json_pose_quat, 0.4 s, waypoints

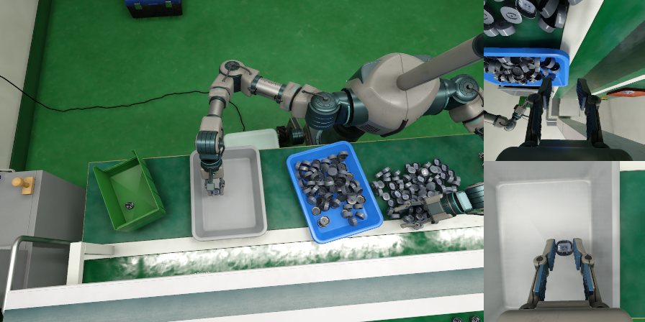R 268 -623 55, 47 -3 -88, -7 -100 -1, 28. L 459 -34 119, 6 -64 -76, 100 9 0, 40. Base. Camera 513 -568 1079, -31 5 -95, 15 99 0
{"right": {"position": [0.268, -0.623, 0.055], "rotation": [0.005, 0.969, -0.033, 0.245], "gripper": 0.028}, "left": {"position": [0.459, -0.034, 0.119], "rotation": [0.254, 0.634, 0.693, -0.231], "gripper": 0.040}, "base": [0.000, 0.000, 0.000]}

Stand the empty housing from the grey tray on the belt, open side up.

{"right": {"position": [0.320, -0.634, 0.086], "rotation": [0.011, 0.969, -0.045, 0.243], "gripper": 0.020}, "left": {"rotation": [0.254, 0.634, 0.693, -0.232]}}
